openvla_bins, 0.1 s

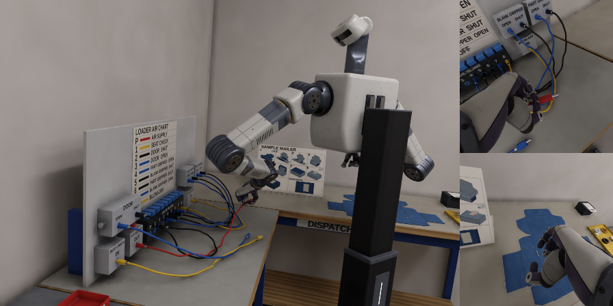R 619 79 1936, -29 86 42, 77 -5 64, 19, tips 17 23 106, 17 70 107, 6 44 75, -10 40 66, -21 39 59. L 76 223 1568, 10 88 47, 89 13 -43, 0, tips 18 -37 106, 19 -53 108, 7 -45 63, -11 -43 56, -22 -42 51. Base. Camera 574, 7 -98 -16

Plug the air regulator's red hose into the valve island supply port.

128 128 128 128 128 128 50 128 128 128 128 128 128 128 128 128 128 128 128 128 128 128 114 124 110 130 108 124 1 128 127 127 128 129 127 128 128 128 128 128 128 128 128 128 128 128 128
